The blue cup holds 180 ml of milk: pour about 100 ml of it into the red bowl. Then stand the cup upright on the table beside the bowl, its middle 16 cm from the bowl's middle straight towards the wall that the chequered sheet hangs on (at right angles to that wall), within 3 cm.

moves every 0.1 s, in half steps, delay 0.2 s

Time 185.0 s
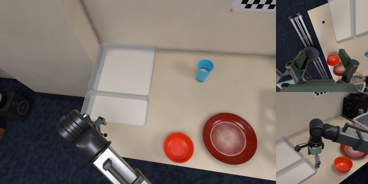C566 R442680284497600508542494590096e460633263

hold
B500497500
B500490500
B500480500
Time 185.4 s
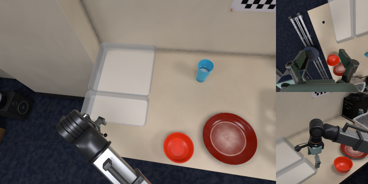C566 R442680284497600508542494590096e460633263

B500469500
B500460500
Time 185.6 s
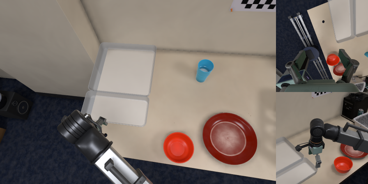C566 R444680284497600508542494590096e461633263

B500451500
B500444500
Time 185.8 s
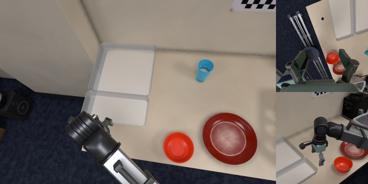C566 R451680282497600508542494590096e467633262

B500438500
B500433500
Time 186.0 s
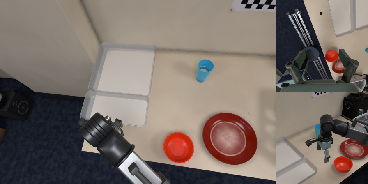C566 R461680281497600508542494590096e476633261

B500430500
B500428500
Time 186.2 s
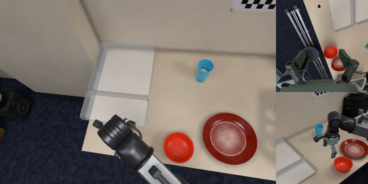C566 R474680279497600508542494590096e489633259

B500429500
B500430500
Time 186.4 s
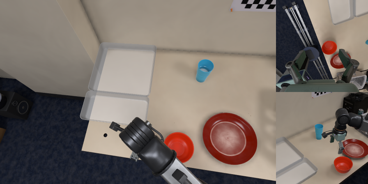C566 R489680276497600508542494590096e503633256

B500433500
B500437500
